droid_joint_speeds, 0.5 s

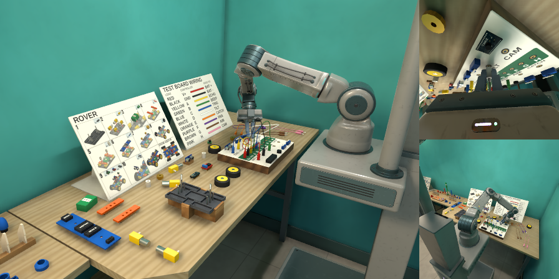R joints -9 72 -55 91 -120 -92 -12, 486 -133 59, -34 49 -80, -82 -57 0, 11. Torso joints 533. Base. Camera -73 1168 609, 47 -80 -38, -85 -52 2

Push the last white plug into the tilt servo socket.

[0.00, 0.01, 0.01, -0.01, 0.00, 0.01, 0.00, 1.00, 0.000, 0.000, 0.000, 0.000]
